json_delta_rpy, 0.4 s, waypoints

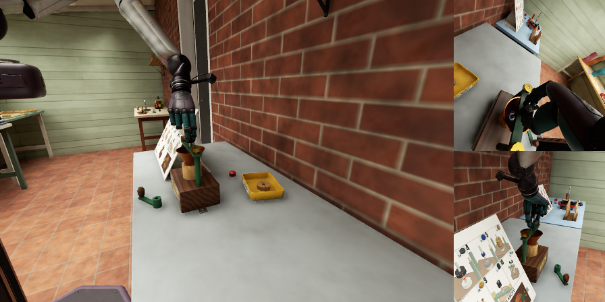R 443 -283 204, 0 0 -100, -54 -84 0, 18, tips 15 29 124, 24 61 125, 6 63 125, -10 42 56, -22 42 51. Base. Camera 98 -793 348, 67 68 -31, 71 -71 -2

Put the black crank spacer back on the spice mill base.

{"arm": {"position": {"x": -0.1, "y": -0.3, "z": -13.5}, "rotation": {"roll": 0.0, "pitch": -0.1, "yaw": 0.0}, "grip": 0.03, "thumb": {"thumb_x": 1.1, "thumb_y": 10.9, "thumb_z": -3.0}, "index": {"index_x": -1.2, "index_y": -6.3, "index_z": -1.9}, "middle": {"middle_x": -0.3, "middle_y": -5.5, "middle_z": -2.0}, "ring": {"ring_x": -0.1, "ring_y": -0.2, "ring_z": 0.2}, "little": {"little_x": 0.5, "little_y": -0.4, "little_z": 0.3}}, "base": {"forward": -0.1, "left": 0.0, "turn_left": 0.0}}
